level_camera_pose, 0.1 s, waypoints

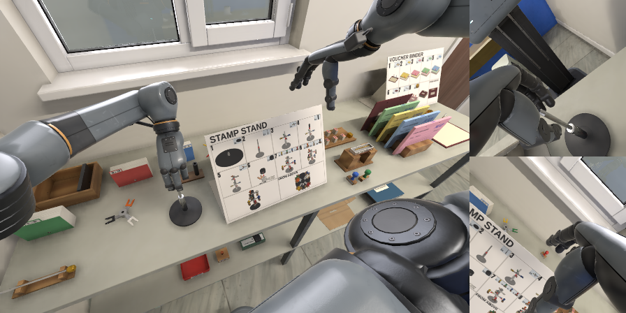R 195 243 457, 0 100 0, -49 0 87, 96, tips 17 -13 122, 29 106 124, 6 107 125, -18 107 121. L -171 442 339, -1 100 0, -32 0 95, 27, tips 17 -25 123, 25 -68 124, 6 -68 125, -13 -40 66. Base. Camera 621, 0 72 70, 100 0 0
R549561364500600500451500587096t500500500i500500500m500500500r500500500 L457611335499600500468500595027t500500500i500500500m500500500r500500500 B500500500

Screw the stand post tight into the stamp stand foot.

L457611334499600500422499563027m500499500
